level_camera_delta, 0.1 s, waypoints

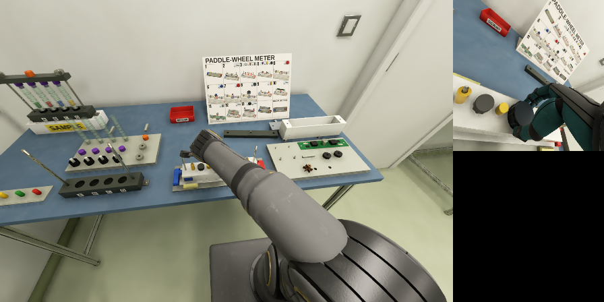R -21 465 373, 0 100 -1, 33 1 94, 41, tips 10 12 104, 20 66 105, 6 65 105. Base. Head -7 47. Camera 529, 0 73 68, 100 0 0

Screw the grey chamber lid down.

R499500501502553500486t501503500i500499500m500499500 B500500500 E503500
